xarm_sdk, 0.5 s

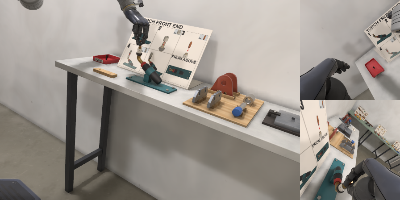R 590 -327 1050, 0 -9 -100, -8 -99 9, 0, tips 9 42 122, 22 46 122, 6 55 126, -10 43 56, -22 42 51. L 520 32 1239, 0 0 -100, -100 0 0, 96, tips 15 12 123, 21 -106 124, 4 -106 125, -13 -107 122, -28 -104 102. Base. Camera -280 -977 1211, 79 50 -36, 58 -80 15
right.set_servo_cartesian([590.5, -326.6, 1050.1, 174.6, -0.3, -4.5])
right.set_gripper_position(0)
right.move_thumb(8.7, 42.3, 122.1)
right.move_index(22.3, 46.2, 122.4)
right.move_middle(5.5, 55.4, 125.7)
right.move_ring(-10.0, 43.2, 55.6)
right.move_little(-21.9, 41.8, 50.5)
left.set_servo_cartesian([520.5, 31.9, 1239.3, 179.8, 0.1, -90.0])
left.set_gripper_position(850)
left.move_thumb(15.0, 12.0, 123.1)
left.move_index(21.1, -105.7, 124.2)
left.move_middle(4.0, -106.2, 125.3)
left.move_ring(-12.5, -106.9, 121.5)
left.move_little(-28.1, -104.4, 102.2)
base.move(0.0, 0.0, 0.0)

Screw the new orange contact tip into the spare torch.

right.set_servo_cartesian([588.6, -329.2, 1050.1, 174.7, 0.0, -4.7])
right.set_gripper_position(152)
right.move_thumb(12.0, 28.7, 123.4)
right.move_index(24.2, 63.4, 124.6)
right.move_middle(5.4, 66.9, 125.4)
right.move_ring(-10.0, 40.7, 58.1)
right.move_little(-21.4, 40.3, 53.5)
left.set_servo_cartesian([520.0, 31.5, 1239.5, 179.8, 0.1, -90.0])
